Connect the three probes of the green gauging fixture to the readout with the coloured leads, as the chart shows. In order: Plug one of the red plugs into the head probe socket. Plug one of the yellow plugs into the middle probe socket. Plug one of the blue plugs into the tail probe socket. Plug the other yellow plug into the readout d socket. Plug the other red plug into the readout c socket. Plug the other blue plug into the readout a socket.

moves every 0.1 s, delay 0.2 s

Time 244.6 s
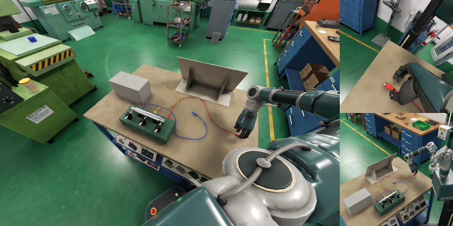C552 R602641327512599495449502414031t515524624i523570625m506569626r490540566l479539559e613547287 E470552

hold
hold
hold
hold
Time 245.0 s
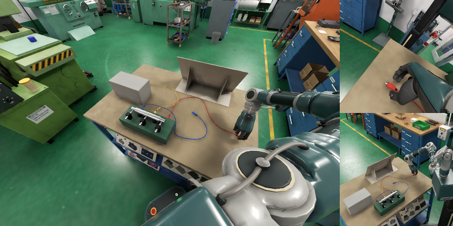C552 R602644327511599496450502413031t515524624i523570625m506569626r490540566l479539559e612548288 E470552

hold
R499499500
hold
R499499500
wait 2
R499500499
R498503499
R498505499499500500500
R498505499
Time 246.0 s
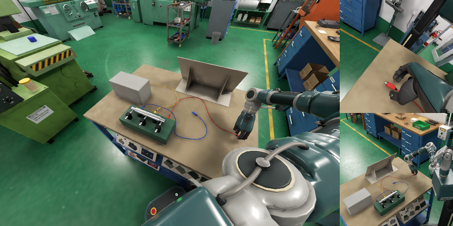C552 R602644327511599496450502413031t515524624i523570625m506569626r490540566l479539559e612548288 E470552

R499505500
R500505499
R500506499
R499506499
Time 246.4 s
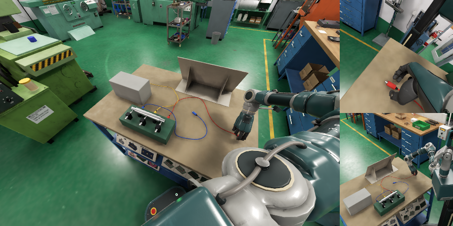C552 R602646327511599495450501413031t515524624i523570625m506569626r490540566l479539559e612549290 E470552

R498505499
R499505499
R499505499
R499499499m501501500
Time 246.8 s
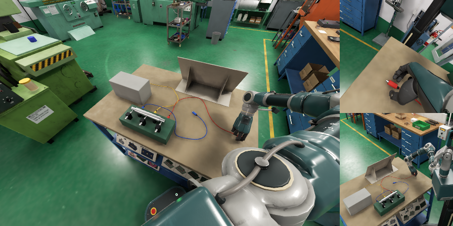C552 R602649327511599495450501413031t515524624i523570625m506569626r490540566l479539559e611550291 E470552

hold
hold
hold
hold
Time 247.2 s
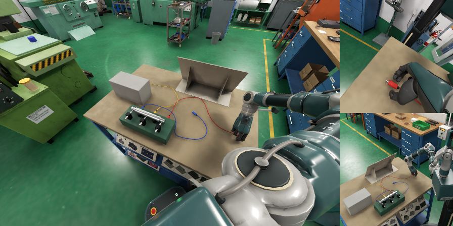C552 R602649327511599495450501413031t515524624i523570625m507570625r490540566l479539559e611550291 E470552

hold
Rt500502500i500499500m500498500
R499499500t500505500i500496500m500495500
hold
Rt500504500i500496500m500495500
Rt500504500i500496500m500495500
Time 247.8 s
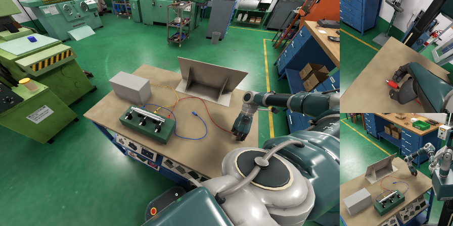C552 R602649327511599495450501413026t515527624i523568625m507567625r490540566l479539559e611550291 E470552

Rt500504500i500496500m500495500
Rt500504500i500496500m500495500
Rt500504500i500496500m500495500
Rt500504500i500496500m500495500
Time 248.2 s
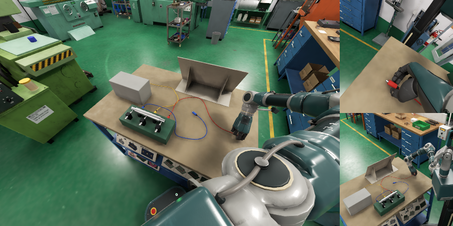C552 R601649327511599495450501413015t515532624i523563625m507561625r490540566l479539559e611550292 E470552

R500500499t500499500i500496500m499500500
Ri500496500
R500501499t500506499i500499500m500497499
Rt501512497i500499499m500494498r500500498l500501498
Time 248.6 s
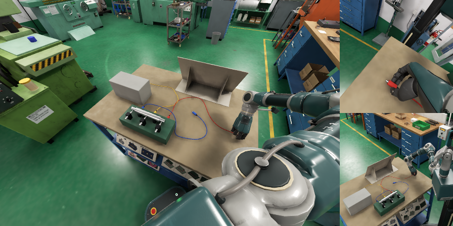C552 R602649327511599495450501413012t515532625i524559625m506559626r490540566l479539559e611550292 E470552

Rt501513497i499498499m500494498r500500497l501500497
Ri499497498l501501497
Rr500500497l501501498
Ri499496499r500500497l500500498
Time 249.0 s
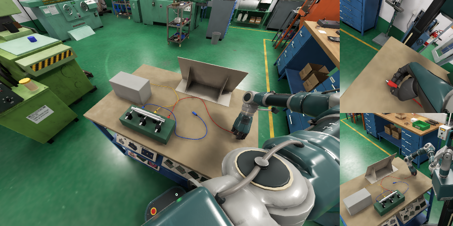C552 R602649327511599495450501413010t515534625i524559625m506558626r490540564l479539557e611550292 E470552

Rl500500498
Rt501510497r500500497l500500498
hold
Rr500501497l500501498
R499500499t501512496m499493497l500501498
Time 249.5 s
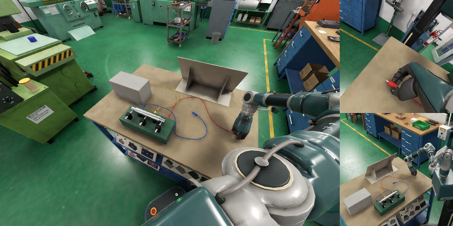C552 R602649327511599495450501413010t515534625i523559625m506558626r490540560l479540554e611550292 E470552

R499495499500501500500t501514496i500494498m499492497r500501498
R499489499500502499500t501514495l500501498
R497480500501506499500m500492496r500501499
R495474501500509500500t501514495i499494498
R495474504500514501500
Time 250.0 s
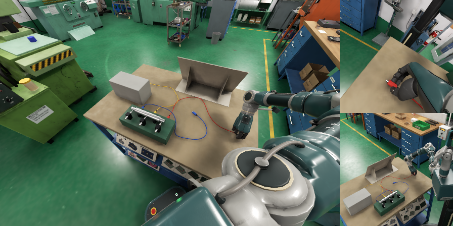C552 R602647327512599495449502414009t515534625i524559625m506558626r490541557l478541552e611549290 E470552

R496478506499516501500r499501499
R497482507499518500500
R496485506500518500500
R496488505500519500500
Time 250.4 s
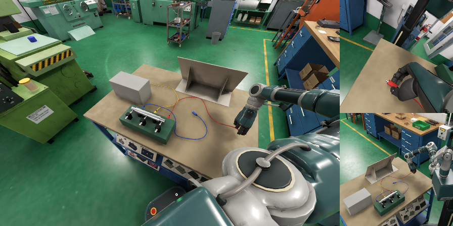C552 R600637329510599493435501424009t515534624i524559625m506558625r490542556l478542551e613546286 E470552

R496490505500518501500
R496492507500518501500
R496493508500518500500
R496493507500518500500
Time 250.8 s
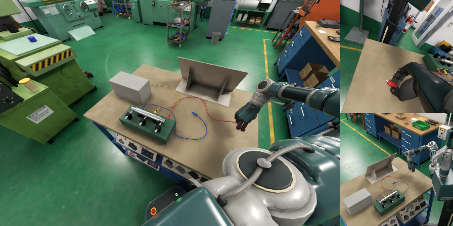C552 R599632332508599490418501443009t515534624i524559625m506558625r490543556l478542551e614545284 E470552

R496494507501518500500
R496494507501519500500
R495495508500519500500
R495495509500518500500
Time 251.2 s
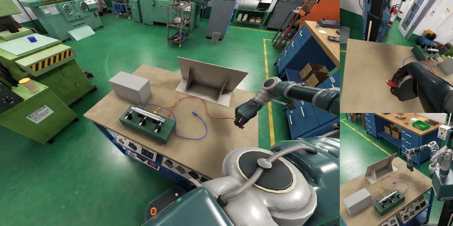C552 R597630335505599488406500466009t515534624i524559625m506558625r490543556l478542551e615544281 E470552

R495496509500518500500
R496496510501518500500
R496496510501518500500
R496496510501518500500
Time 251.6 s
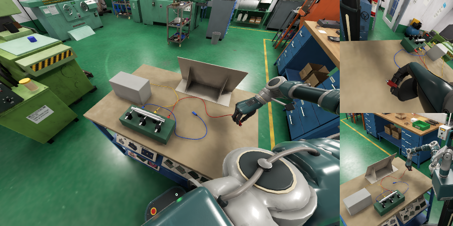C552 R595628339501599487400500492009t515534624i524559625m506558625r490543556l478542551e615543279 E470552

R495497510500518500500
R496498510500518500500
R496498510500518500500
R497498508501515500500
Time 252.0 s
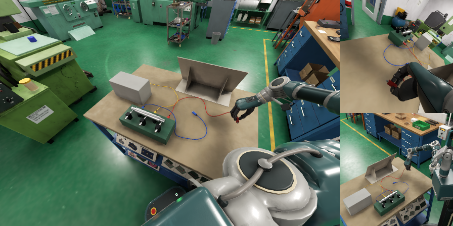C552 R594627344498599488402500518009t515534624i524559625m506558625r490543556l478542551e616542276 E470552

R497498506501511500500
R498499503500506500500
hold
hold
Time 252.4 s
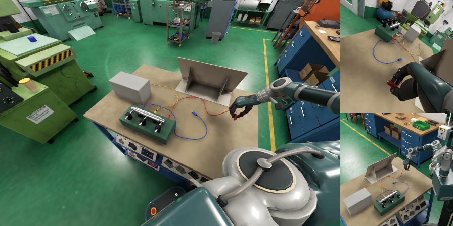C552 R593626347496599489408500538009t515534624i524559625m506558625r490543556l478542551e616541274 E470552

R499500499501500500500
hold
R499499499
hold
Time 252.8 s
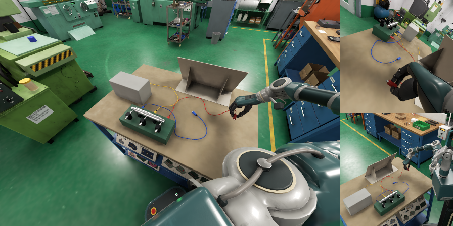C552 R593626348495599489408500540009t515534624i524559625m506558625r490543556l478542551e616541274 E470552

B503502500
B509506500
B517512500
B524517500
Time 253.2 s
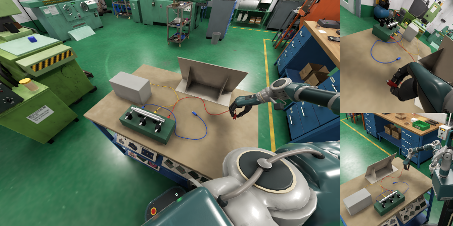C552 R593626348495599489408500540009t515534624i524559625m506558625r490543556l478542551e616541274 E470552

B531522500
B537526499
B543531499
B548534499
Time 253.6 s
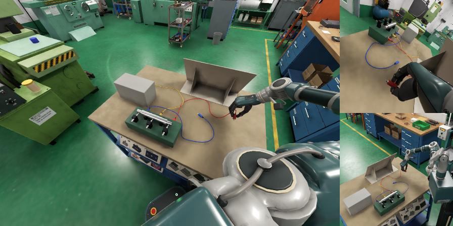C552 R592626348495599489408500540009t515534624i524559625m506558625r490543556l478542551e618541273 E470552

B552537500
B555539500
B558541500
B560542499
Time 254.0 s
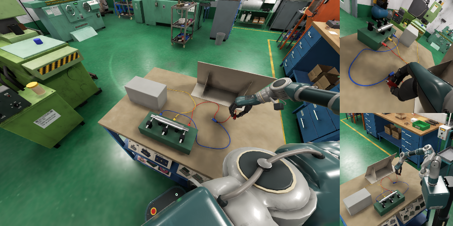C552 R593626348495599489408500540009t515534624i524559625m506558625r490543556l478542551e619541273 E470552

B561543499
B561544499
B561543499
B559542499
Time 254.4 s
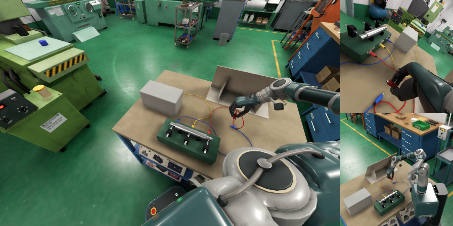C552 R593626348495599489408500540009t515534624i524559625m506558625r490543556l478542551e620541272 E470552

B556539499
B553537500
B549534500
B544531499
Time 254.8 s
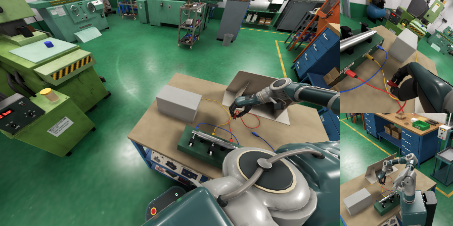C552 R593626348495599489408500540009t515534624i524559625m506558625r490543556l478542551e620541273 E470552

B538527499
B531523499
B525518500
B518513500
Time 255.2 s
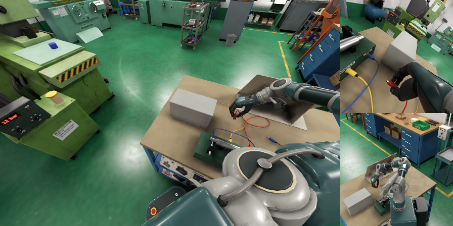C552 R593626348495599489408500540009t515534624i524559625m506558625r490543556l478542551e619541273 E470552

B511507500
hold
hold
hold
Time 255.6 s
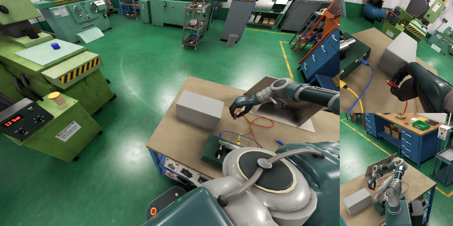C552 R593626348495599489408500540009t515534624i524559625m506558625r490543556l478542551e617541274 E470552

R498499499
hold
hold
hold
